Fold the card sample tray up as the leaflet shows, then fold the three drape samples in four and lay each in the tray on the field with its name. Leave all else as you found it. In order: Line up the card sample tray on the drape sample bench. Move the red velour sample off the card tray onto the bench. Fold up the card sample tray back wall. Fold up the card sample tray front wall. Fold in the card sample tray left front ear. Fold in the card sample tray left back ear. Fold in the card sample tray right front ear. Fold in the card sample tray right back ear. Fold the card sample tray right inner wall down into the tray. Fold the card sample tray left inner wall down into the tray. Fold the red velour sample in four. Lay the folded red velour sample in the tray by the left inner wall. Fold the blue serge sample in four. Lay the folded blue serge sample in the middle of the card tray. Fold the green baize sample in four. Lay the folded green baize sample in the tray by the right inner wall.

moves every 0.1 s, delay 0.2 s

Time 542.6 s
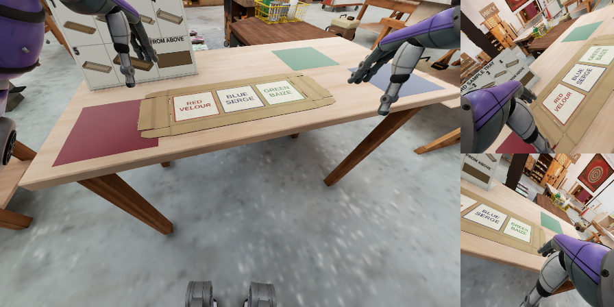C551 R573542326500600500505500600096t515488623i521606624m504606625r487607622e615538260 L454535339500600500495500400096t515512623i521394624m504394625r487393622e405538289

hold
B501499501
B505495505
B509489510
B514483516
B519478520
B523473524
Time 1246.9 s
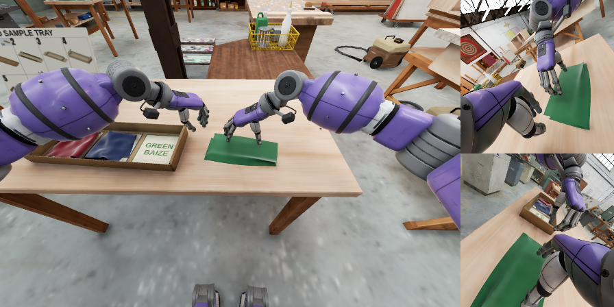C551 R512596342499600499401500517095t515491624i521601626m504602625r487602622e588546289 L474583349511599510421515440021t515471625i521436626m504436625r488435622e395545280

R500500500 L501500500
hold
R500502500
R501512500500503500500e502502498
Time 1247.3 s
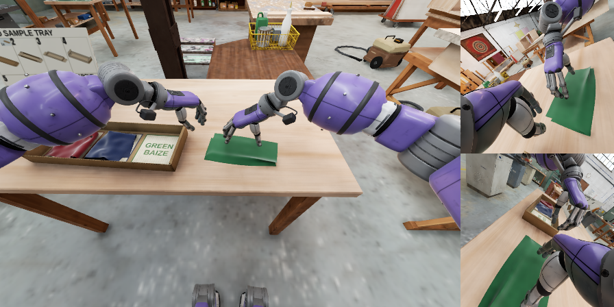C551 R512596341499600498401500517096t515491624i521602625m504602625r487602622e588546289 L474582348513599511424517438021t515471625i521436626m504436625r488435622e394545279

R502521499500506500500e503505496
R502520499500505500500
R501512500
R500508500
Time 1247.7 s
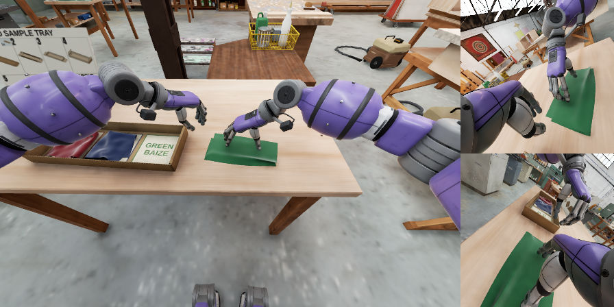C551 R512601341499600498402500522096t515491624i521602625m504602625r487602622e589547288 L474582348513599511424517438021t515471625i521436626m504436625r488435622e394546279

R499507500
R500505500
hold
hold
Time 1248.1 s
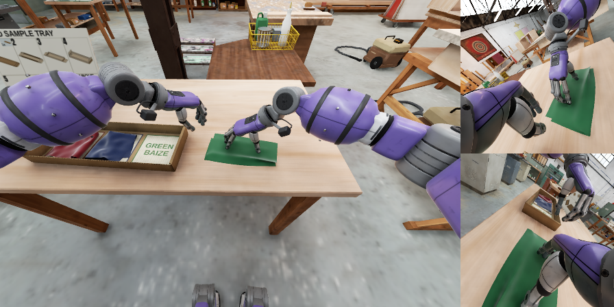C551 R512604342499600499403499522096t515491624i521602625m504601625r487602622e589549288 L474583348513599511423517438021t515471625i521436626m504436625r488435622e394546279

R500503498499505499500m500501501 L497499498500498500500
R500503496499510499500 L495498496500496500500
R500503494500513499500m500501501 L494498494501495500500
R500502494500513499500t501501500 L495498494501496500500
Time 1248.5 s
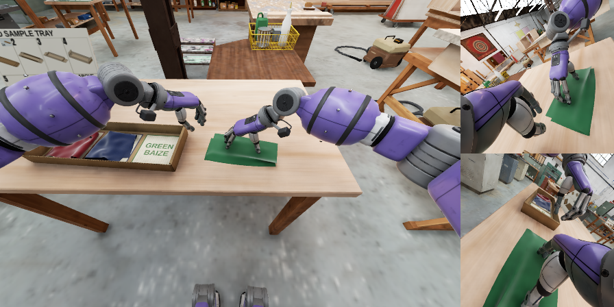C551 R512604341498600498404499529096t514491624i521602625m504602625r487602622e590549287 L473582348513599511425517436021t515471625i521436626m504436625r488435622e393545278

R500502495499513499500 L494498494500496500500
R500503495499513500500 L494498495500496499500
R500503495499514500500t501500500 L494499495500495499500
R500502495499514499500 L495498494500495500500
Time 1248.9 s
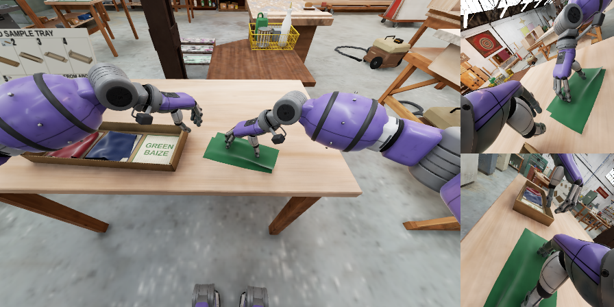C551 R512604339498600499410499543096t515492624i521602625m505604625r487602622e592549285 L471581345512598513429518432021t515471625i521436626m504436625r488435622e391545276

R501502495500514499500m499497500e504498498 L496498494500496500500
R501503495500513499500 L495498495500496500500
R501503494499514499500 L494499494500496500500
R500503493499516499500t502500500m499497501 L494498494500495500500
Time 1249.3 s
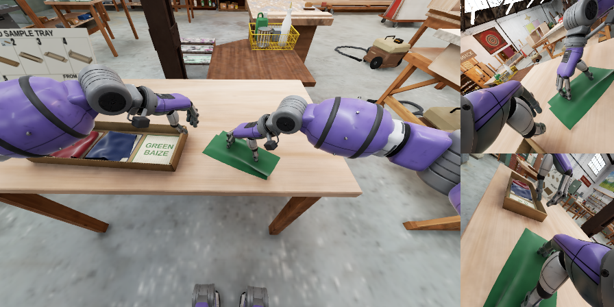C551 R512604337498600500420499560096t515492624i521602625m504604625r487602622e595548283 L469580343512598514433518428021t515471625i521436626m504436625r488435622e389544273

R500503493499516499500 L495498494500495500500
R501503493499516499500m499496501 L496498494500496500500
R501503493499516500500t501500499 L495498494501496500500
R500503493499517500500t500501499m500495500 L495498494501495500500
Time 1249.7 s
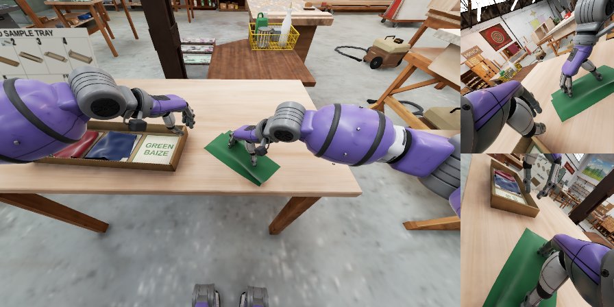C551 R511604334498600500434499575096t516492624i521602625m504604625r487602622e595550282 L466579341511598515439519423021t515471625i521436626m504436625r488435622e387543270

R500503493499517499500t500502500 L495498494500495500500
R499502493499517499500t500504501m500495501 L495498495500496500500
R499502494499515499500t500503501m500496501 L495498495500496499500
R500502494499514499500e493504503 L495498494500496499500
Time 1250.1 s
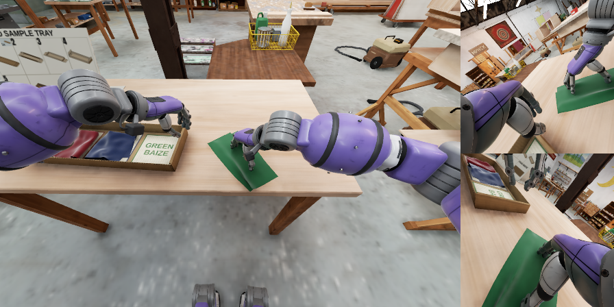C551 R511604331498600500455499589093t516494624i521602625m504602625r487602622e594554282 L464578338510598516444519419021t515471625i521436626m504436625r488435622e384542267

R500502495499514499500e493503504 L494498494500495500500
R500502495499514500500t501500500 L494498494500495500500
R499502495499513500500 L495498494500495500500
R500502495499513499500 L495498495500496500500
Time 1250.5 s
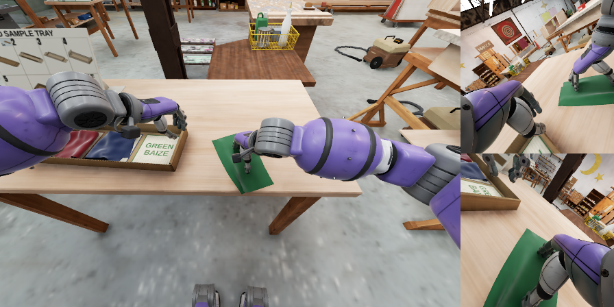C551 R511604329498600501473499596091t515496624i521602625m504601625r487602622e591556283 L462578335510598517450520416021t515471625i521436626m504436625r488435622e383541264

R500503494499513499500m500498501 L495498495500496500500
R500503493499513500500 L494498494500496500500
R500503492499513500500 L494498494501495500500
R500503493499512499500 L495498495500495500500
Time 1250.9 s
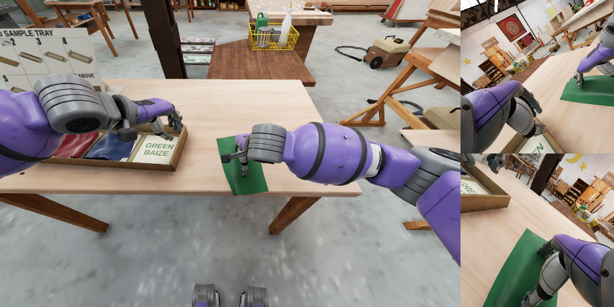C551 R510604327498600501491499600092t516495624i521602625m504602625r487602622e588559284 L459577333509598518455520413021t515471625i521436626m504436625r488435622e381540261

R500503495499508499500 L498499497
hold
L500500500
hold
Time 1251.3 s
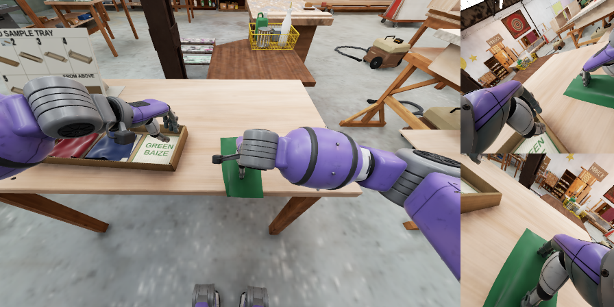C551 R510604326498600502502498600092t516496624i521602625m505603625r487602622e585561285 L458576332508598519459520411021t515471625i521436626m504436625r488435622e381539260

Rm499497500
R500502497
R500502495
R500502493
R500502494
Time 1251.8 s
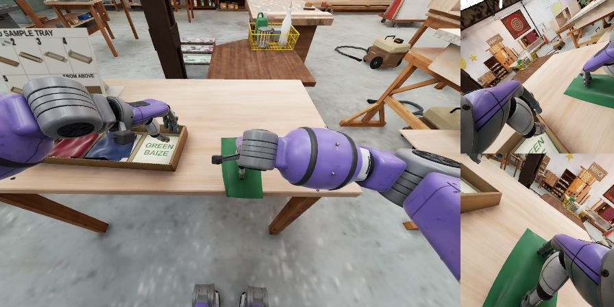C551 R510604325499600501502499600091t516496624i521602625m504602625r487602622e585561285 L458576332508598518459520411021t515471625i521436626m504436625r488435622e380539260

R500501496t499500500
hold
Rm500499501
hold
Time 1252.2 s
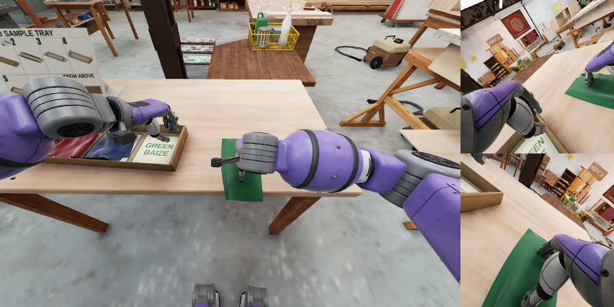C551 R510604323499600501502499600091t515496624i521602625m503602625r487602622e585561284 L458576332508598518459520411021t515471625i521436626m504436625r488435622e380539260

hold
R501496499t500507502i500496500m500495500r500496500e502495502 L508502501501498500500t500503500i500497500m500496500r500497500
R501491499t500512501i500490500m500490500r500490500 L516503503501497500500t500509500i500491500m500491500r500491500
R501486500t500512500i500489500m500489500r500489500 L521504504501497499500t500514500i500486500m500486500r500486500
R503486500t500507499i500490500m500489500r500489500 L520504504501496499500
R514487500500497500500t500507499i500489500m500488500r500488500 L520504504501496500500
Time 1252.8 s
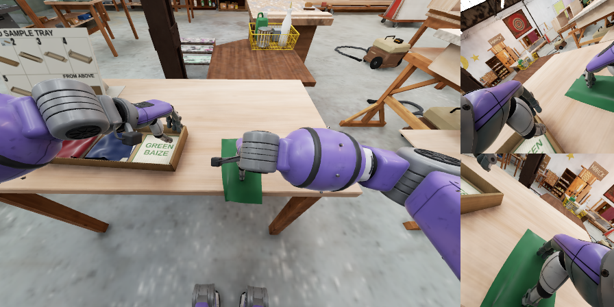C551 R510601323499600501502499600075t515504625i521594626m504594626r487595622e585559285 L462577332508598520461521410032t515477625i521430626m504429625r488429622e384543265

R528488502501494500500t500510500i500489500m500488500r500488500 L520504504501496500500e515510521
R535488503502492500500t499510500i500489500m500489500r500488500 L520504504501496500500
R536489503502492500500t500503500i500496500m500494500r500495500e537481477 L520504504501496500500
R535488504501492499500t500502500i500495500m500496500r500496500 L519503504501496500500
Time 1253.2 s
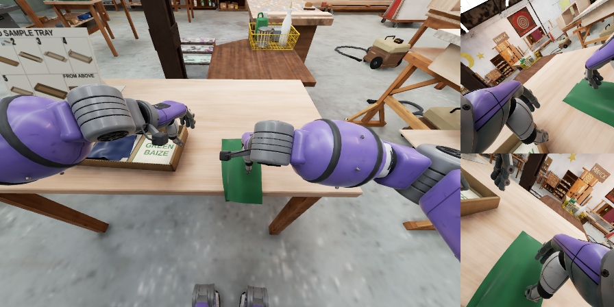C551 R518596323499600502497498600050t515515625i521581626m504580626r487580622e595554280 L470578334507597521467522408049t514485625i521421626m504421626r488420622e390547273

R536489504501492499500t500504499i500496499m500497499 L520505502502496500500
R536490504501493500500t501516497i500489498m501494498 L524509493504495499500
R538489503502492500500t500501500i500499500m501500500 L530512483507494499500
R535489503502492500500i500503501m500502501 L532513477509493499500
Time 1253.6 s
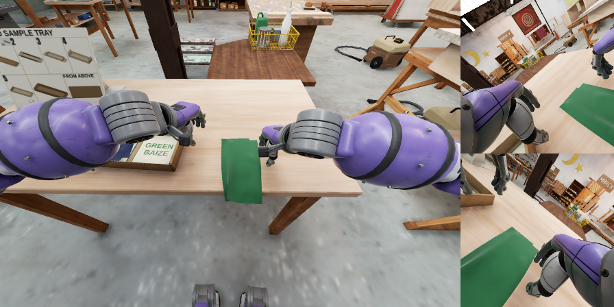C551 R533591324499600504485496599038t515520624i521574625m504573625r487575622e609547269 L478580335506597524472525407049t514485625i521421626m504421626r488420622e398553280

R533489504502492501500i500505501 L533514477510493498500
R533489506501491501500 L533515477509493498500e539531510
R534489506501491501500 L533514478509493499500e542529509
R533489505501491501500t500499500 L533514479509493499500e545528506
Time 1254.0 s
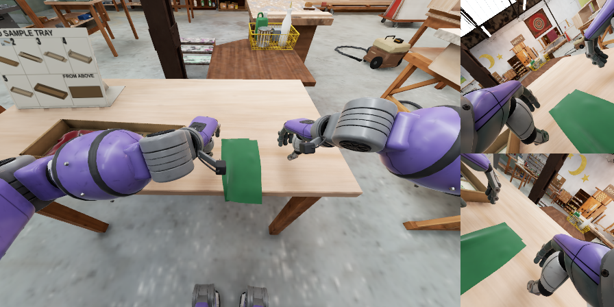C551 R547587326498600506474494596039t515520624i521574626m504574626r487575622e618540256 L492586326506593536482537409050t515485625i521421626m504421626r488420622e412566284

R531491504502492500500 L532514477509493499500e545528502
R520494503501495500500 L523511474509495499500
R508498501 L514509471510497499500e524524488
L508508471510498499500e516526481
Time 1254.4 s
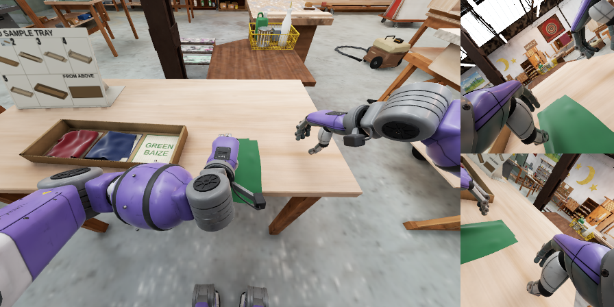C551 R560583328497600508462491592040t515519624i521574626m504574626r487575622e622535247 L504591318504588548492548413050t515485625i521421626m504421626r488420622e428577285

L506508471510498500500e514526476
L506508472509498500500e512524475
L507508472509498500500e511523473
L507508472510498500500e511522471
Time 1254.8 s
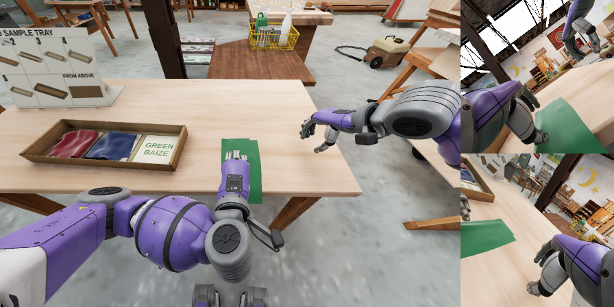C551 R561582328497600508462492592040t515519624i521574626m504574626r487575622e622535247 L508594306503580560495560420050t515485625i521421626m504421626r488420622e435588276

L507509472510499500500e509521469
L504514476508499499500e502517470
L501520481507500499500e495514469
L499523484506500500500e493511470
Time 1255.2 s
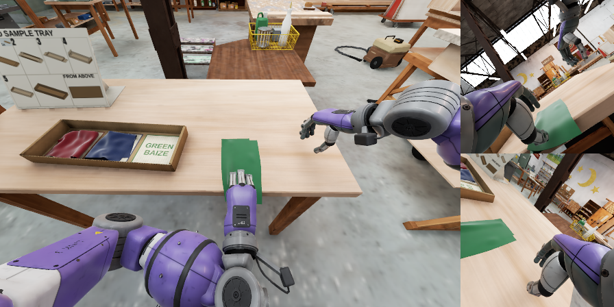C551 R561582328497600507462492592040t515519624i521574626m504574626r487575622e622535247 L510597294502571570497570429050t515485625i521421626m504421626r488420622e438596263

L499523484506500500500e494510471
L500514490e497505482
L500506496
L500501500500500500500
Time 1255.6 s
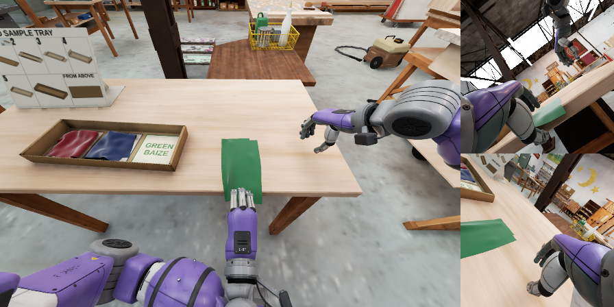C551 R561582328497600508462492592040t515519624i521574626m504574626r487575622e622535247 L510606288502564576498576436050t515485625i521421626m504421626r488420622e435600253

hold
hold
hold
L500501508e498501496
L500502514e496501493
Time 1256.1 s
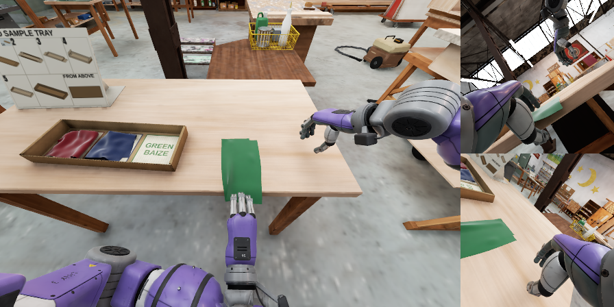C551 R561582328497600508462492592040t515519624i521574626m504574626r487575622e622535247 L510606287502564577498577436050t515485625i521421626m504421626r488420622e435600252

L500502517e495502491
L500501516e496501491
L499501515e497500496
L499501513
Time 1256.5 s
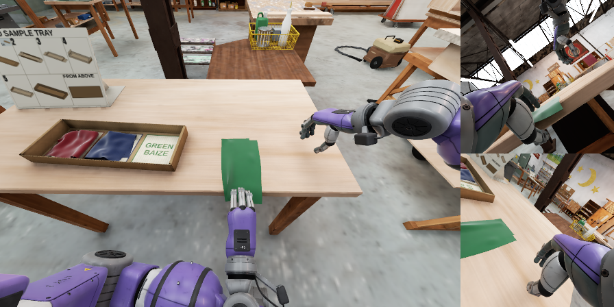C551 R561582328497600508462492592040t515519624i521574626m504574626r487575622e622535247 L510607293502564577498577436050t515485625i521421626m504421626r488420622e434600249

L500500512
L500500510
L500500506
L500500502
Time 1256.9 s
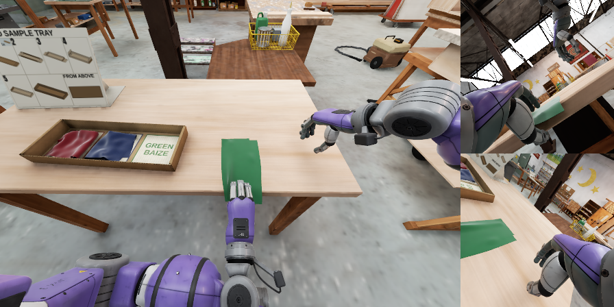C551 R561582328497600508462492592040t515519624i521574626m504574626r487575622e622535247 L510607298502564577498577436050t515485625i521421626m504421626r488420622e433600250

hold
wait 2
L500499498t500494500i500503500m500503500r500503500
L501498497t500492500i500505500m500505500r500505500
L500497496i500506500m500505500r500505500
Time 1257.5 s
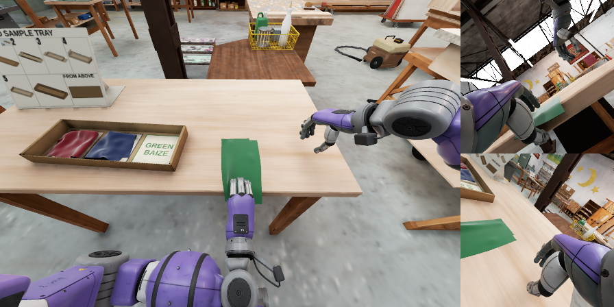C551 R561582328497600508462492592040t515519624i521574626m504574626r487575622e622535247 L510607299502564577498577436049t515485625i521421626m504421626r488420622e433600250

L500497496t500494500i500506500m500505500r500505500
L499498496t500495500i500506500m500505500r500505500
L500498496t500495500i500506500m500505500r500505500
L500498496t500494500i500506500m500505500r500505500
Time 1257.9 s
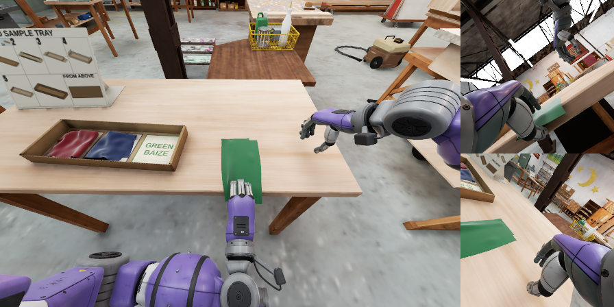C551 R561582328497600508462492592040t515519624i521574626m504574626r487575622e622535247 L510606298502564577498577436035t515477625i521427626m504426626r488426622e433600250

L500498497t500494500i500506500m500505500r500505500
L500499498t500494500i500506500m500506500r500505500
Lt500494500i500506500m500506500r500505500
Lt500494500i500506500m500506500r500505500
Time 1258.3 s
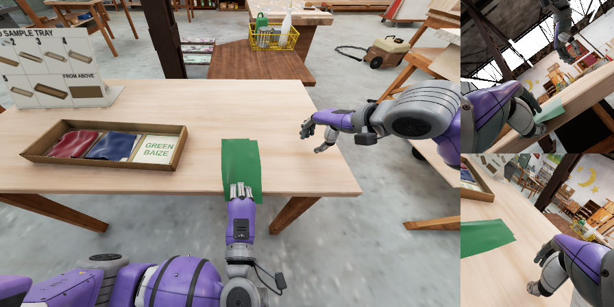C551 R561582328497600508462492592040t515519624i521574626m504574626r487575622e622535247 L510605296502564577498577436021t515470625i521435626m504433626r488433622e433600249

Lt500494500i500507500m500506500r500505500
Lt500494500i500507500m500506500r500505500
Lt500494499i500507499m500506499r500505500
Lt500492500i500507499m500506500r500505500
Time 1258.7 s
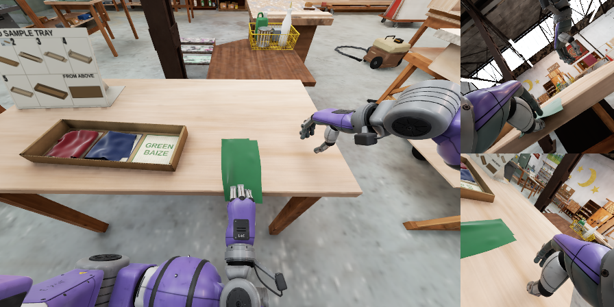C551 R561582328497600508462492592040t515519624i521574626m504574626r487575622e622535247 L510605296502564577498577436005t515462625i521444626m504442626r488440622e433600249

Li500507498m500506499r500505500
Lt500494499m500506499r500505500
Lt500497498i499504499m500507499r500505500
Lt501492498i499504499m500503499r500506500
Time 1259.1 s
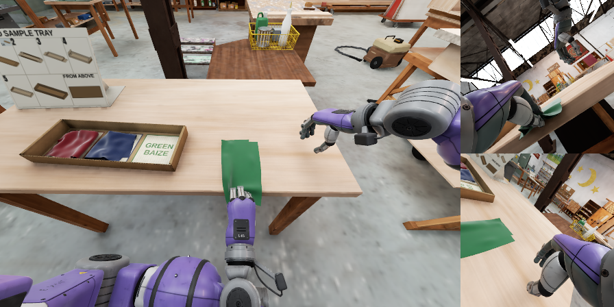C551 R561582328497600508462492592040t515519624i521574626m504574626r487575622e622535247 L510605296502564577498577436000t515461626i522447626m504446626r488446622e433600249

Lt502476492i498511496m500506497
L500497500499500500500t504463485i498518492m501508494
L500495501498500500500t505458481i498522490m501511494
L500493501498500500500
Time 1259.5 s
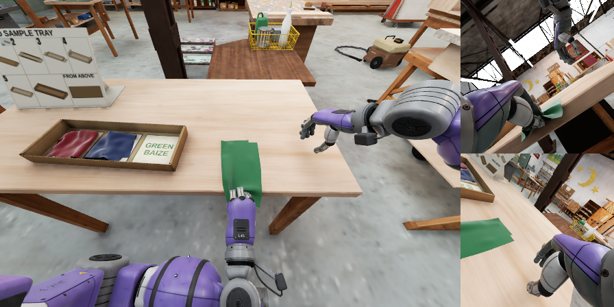C551 R561582328497600508462492592040t515519624i521574626m504574626r487575622e622535247 L510605296502564577498577436000t515461626i521448626m504448627r488452622e433600249

L499493502498500500500m501511494
L500489504495500500500e503499507
L500485508492500500500
L501482510491500500500
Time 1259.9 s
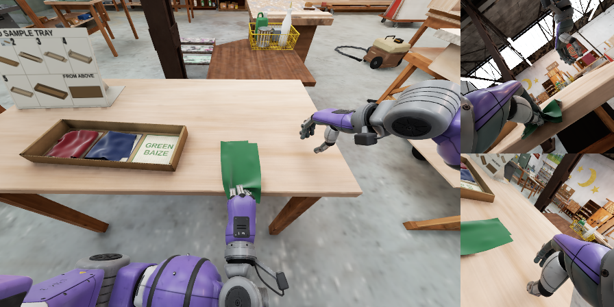C551 R561582328497600508462492592040t515519624i521574626m504574626r487575622e622535247 L510602297502567574498574433000t515458626i521446627m503448626r488453622e434600250

L501481511490500500500e512502503
L501481515488499501500e517503499
L500481520484499501500e522502505
L500481523482500500500
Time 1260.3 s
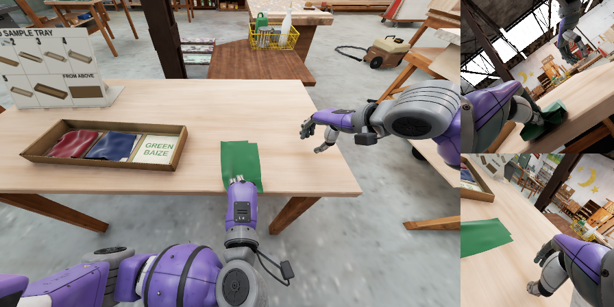C551 R561582328497600508462492592040t515519624i521574626m504574626r487575622e622535247 L511595300502577564498564424000t515457626i521446627m502448626r488453622e439601252

L500481524482500500500
L500485523484500500500
L501489523484500500500
L501493523485500500500
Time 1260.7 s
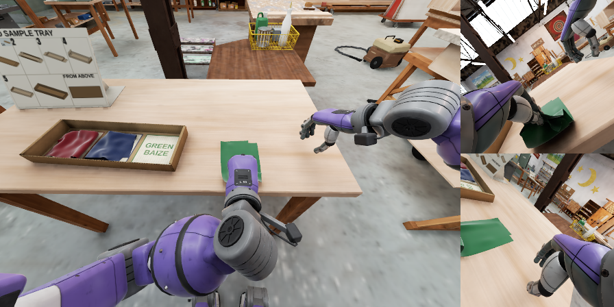C551 R561582328497600508462492592040t515519624i521574626m504574626r487575622e622535247 L511588309501590543498543410000t515457625i521446627m502448626r488453622e450599259

L501494524485500500500
L500494524485500501500
L500493524485500501500
L501496522486500500500e523488515
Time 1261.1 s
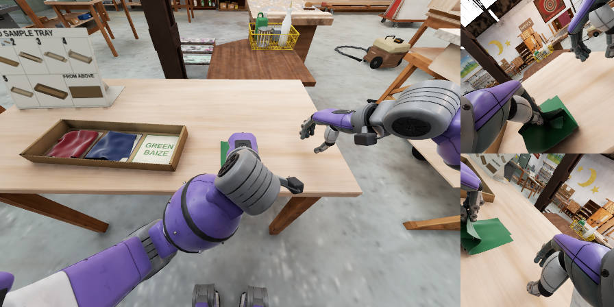C551 R561582328497600508462492592040t515519624i521574626m504574626r487575622e622535247 L511586318500598522497522402000t515457625i521445627m502448626r488453622e460595267

L502500521487500500500e528491506
L502503520488500500500e532492500
L501504521488499500500e532490500
L500505521488499500500e529487503
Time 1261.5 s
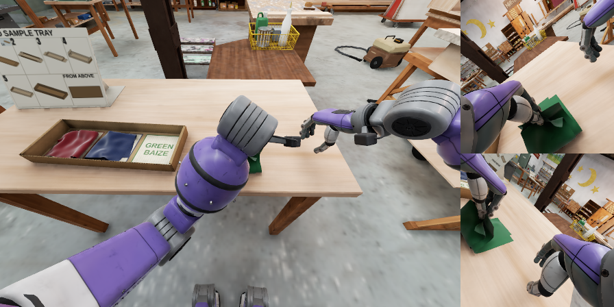C551 R561582328497600508462492592040t515519624i521574626m504574626r487575622e622535247 L512585326500600501497501400000t515455625i521444627m502448626r488453622e471591271

L500505521488500501500e526484507
L501507521488500501500e515483513
L501511522488500500500e502483520
L500514524488500500500t506465482e494483525
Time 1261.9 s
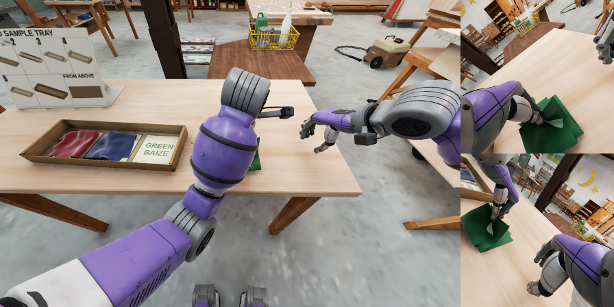C551 R561582328497600508462492592040t515519624i521574626m504574626r487575622e622535247 L512587333500599485497485401000t514455625i522445627m502447626r488453622e480586272

L500514523488500500500e491481525
L500512520490500500500e492482522
L500511515492500500500e494486516
L501512512493499500500e496488513
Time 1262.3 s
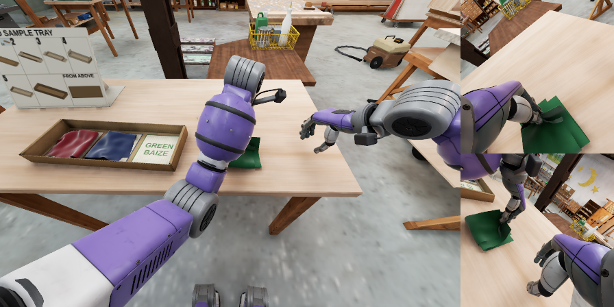C551 R561582328497600508462492592040t515519624i521574626m504574626r487575622e622535247 L512592343499594465497465406000t513455625i521446627m502447626r488453622e479576284

L502511511494499500500e497487512
L501511510494500500500e497488510
L500510508495500500500e496490509
L499507505
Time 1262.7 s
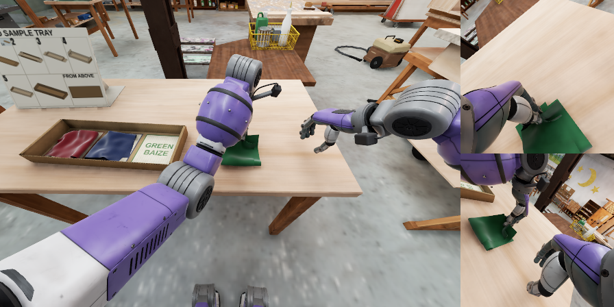C551 R561582328497600508462492592040t515519624i521574626m504574626r487575622e622535247 L513596347498590456498456410000t513454625i521446627m502447626r488453622e478572288

hold
hold
L500499499500500500500
hold
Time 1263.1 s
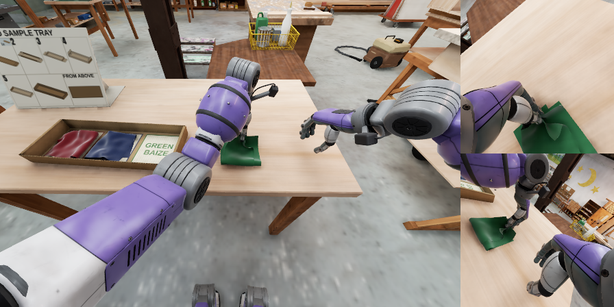C551 R561582328497600508462492592040t515519624i521574626m504574626r487575622e622535247 L513599349498588452498452412000t513454625i521446627m502447626r488453622e477569290

L500500500
hold
hold
Lt506466483
Lt505477490i498516493m502506496r499496500
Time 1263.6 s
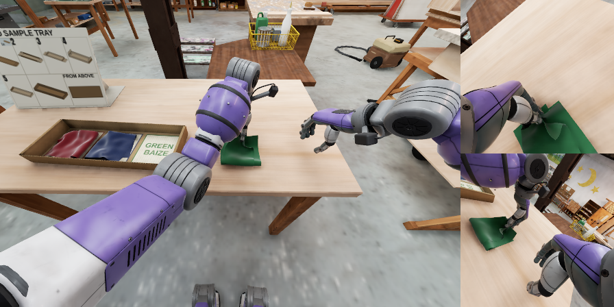C551 R561582328497600508462492592040t515519624i521574626m504574626r487575622e622535247 L513599349498588452498452412000t513454625i521446627m502447626r488453622e477569290

Lt503499498i499499499m502496498r499486501
Lt503514500i500496498m501489500r500484500
Lt503517500i500490499m501490500r501490500
Lt502519500i500488499m501492500r501493499
Lt500509500i500493500m501497500
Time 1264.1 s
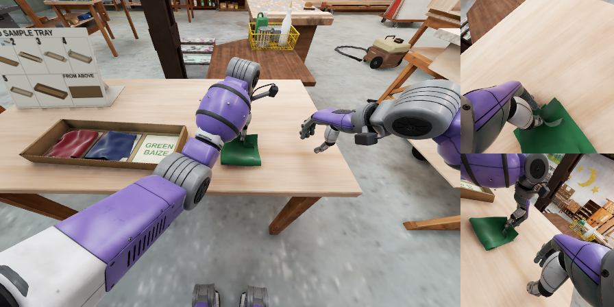C551 R561582328497600508462492592040t515519624i521574626m504574626r487575622e622535247 L513599349498588452498452412010t515464624i521441625m503437626r487438622e477569290

Lt499502500
Li500501500m500501500
L501500501i500501500
L501499502501500500500e497498503
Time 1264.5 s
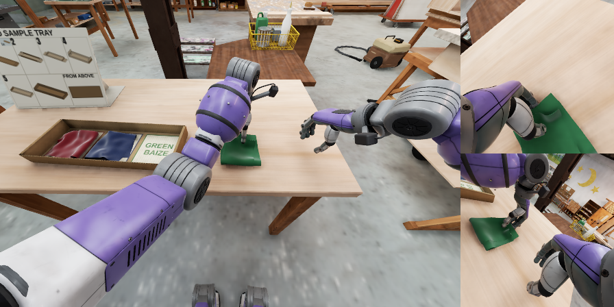C551 R561582328497600508462492592040t515519624i521574626m504574626r487575622e622535247 L513599349498588452498452412024t515473624i521434625m504434626r488434621e477569290

L501499503e494498503
L501499504502500500500e494498503
L502500506506500500500e492501502
L504500509510500499500e489504501
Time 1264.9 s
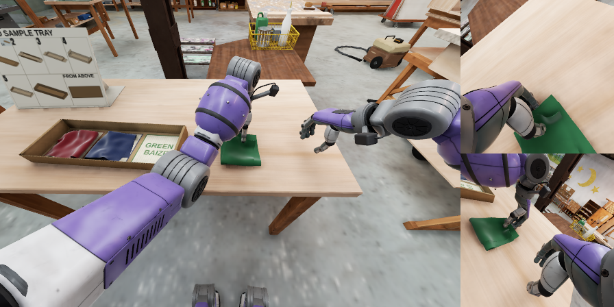C551 R561582328497600508462492592040t515519624i521574626m504574626r487575622e622535247 L513599350498588453498453412022t515472624i521435625m504435626r488434621e475569291

L504501510511500499500e488505500
L504501511512500500500e488505501
L504501512513500500500e486504501
L503500514514500499500e485504501
